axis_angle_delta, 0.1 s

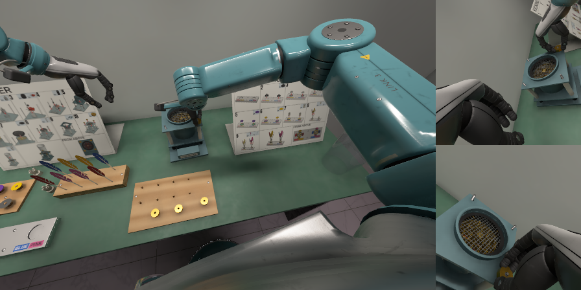R 563 -78 154, 1 0 -100, 96 -28 1, 15, tips 14 31 124, 20 59 124, 3 62 125. L 634 190 252, 0 0 -100, -59 80 0, 19, tips 15 -30 125, 21 -64 126, 4 -64 125. Base. Head -19 53. Camera 157 -23 529, 57 -20 -80, -33 -95 0

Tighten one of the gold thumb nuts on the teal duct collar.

right position: 0.0 -0.2 0.0; rotation: 0.02 0.07 -1.00 7.5; gripper: 0.0; thumb: 0.6 3.3 -1.5; index: 0.0 -1.9 -0.9; middle: 0.1 -1.4 -0.7
left position: 0.0 0.0 0.0; rotation: -0.82 -0.52 -0.26 0.1; gripper: 1.9; thumb: 0.0 0.0 0.0; index: 0.0 0.0 0.0; middle: 0.0 0.0 0.0
base: 0.0 0.0 0.0
head: 0.1 0.0
